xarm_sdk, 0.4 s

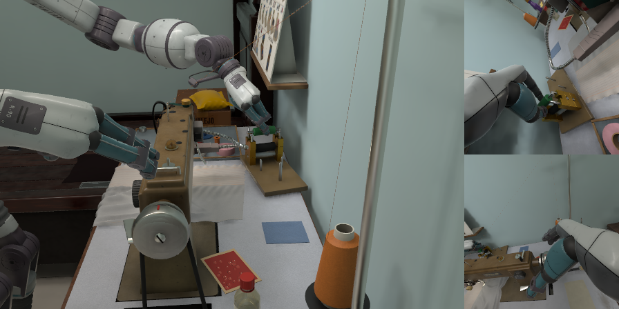R 552 -452 305, 12 70 -71, 98 -18 0, 119, tips 21 -14 152, 30 130 154, 6 130 155. L 798 144 116, 49 9 -86, -34 93 -10, 5, tips 20 -41 153, 23 -77 155, 9 -55 78. Base. Camera 750 -984 547, -3 91 -41, 100 3 -2
right.set_servo_cartesian([552.2, -452.2, 305.3, -179.8, -44.9, 79.6])
right.set_gripper_position(850)
right.move_thumb(21.4, -13.6, 151.9)
right.move_index(29.9, 129.6, 153.6)
right.move_middle(5.8, 130.3, 154.5)
left.set_servo_cartesian([797.8, 143.9, 116.3, -173.5, 29.5, -156.6])
left.set_gripper_position(33)
left.move_thumb(19.8, -41.2, 152.7)
left.move_index(23.5, -77.0, 154.8)
left.move_middle(8.9, -55.4, 78.4)
base.move(0.0, 0.0, 0.0)

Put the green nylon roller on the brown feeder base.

right.set_servo_cartesian([551.9, -452.3, 305.6, -179.8, -45.0, 79.7])
right.move_thumb(21.3, -13.4, 152.0)
right.move_index(30.0, 129.5, 153.6)
right.move_middle(5.7, 130.2, 154.5)
left.set_servo_cartesian([798.8, 145.3, 111.3, -173.3, 29.7, -156.7])
left.set_gripper_position(0)
left.move_thumb(20.7, -46.2, 150.8)
left.move_index(24.5, -71.1, 152.9)
left.move_middle(8.8, -55.5, 78.4)
base.move(0.0, 0.1, 0.0)
